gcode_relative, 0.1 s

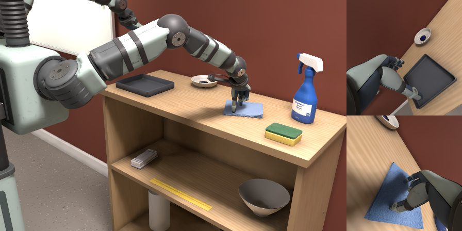R 658 -371 894, 1 1 -100, 98 20 2, 44, tips 12 1 104, 12 78 105, 6 37 63, -8 34 55. L 561 35 1065, 0 0 -100, -100 0 0, 81, tips 13 10 103, 18 -89 104, 3 -89 105, -11 -90 102. Camera -395 -964 1361, 70 60 -39, 65 -76 1

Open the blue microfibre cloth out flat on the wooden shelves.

T1 G91 G1 X-2.0 Y6.9 Z-0.6 A0.0 B0.0 C0.0 S43.6
